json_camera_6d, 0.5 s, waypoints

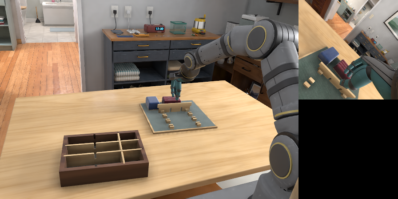R 109 -14 1020, -6 90 43, -25 -43 86, 18, tips 12 24 105, 18 54 105, 3 54 105. Base. Camera 503, 6 -90 -43
{"arm": {"position": [0.109, -0.014, 1.020], "rotation": [-0.965, 0.055, -0.255, -0.253, -0.435, 0.864], "gripper": 0.018, "thumb": [0.012, 0.024, 0.105], "index": [0.018, 0.054, 0.105], "middle": [0.003, 0.054, 0.105]}, "base": [0.000, 0.000, 0.000]}

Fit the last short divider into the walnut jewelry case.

{"arm": {"position": [0.111, 0.013, 1.031], "rotation": [-0.965, 0.055, -0.255, -0.253, -0.435, 0.864], "gripper": 0.014, "thumb": [0.013, 0.028, 0.105], "index": [0.018, 0.051, 0.105], "middle": [0.003, 0.051, 0.105]}, "base": [0.000, 0.000, 0.000]}
